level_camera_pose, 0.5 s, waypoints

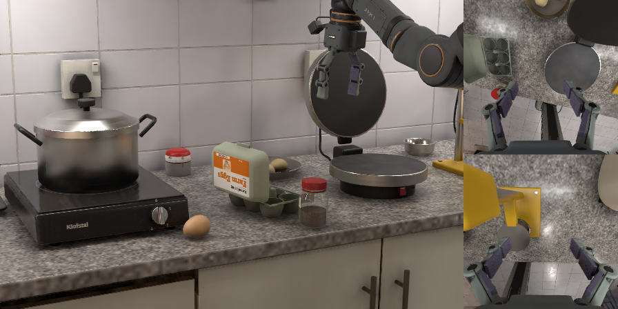R 673 292 1885, 0 100 0, 90 0 43, 106. L 229 236 1642, -7 100 4, 75 2 66, 86. Camera 467, 0 22 98, 100 0 0
R668573721500600500590500543106 L557559660493600504575502566086

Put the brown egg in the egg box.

L540562641484598506548503588075
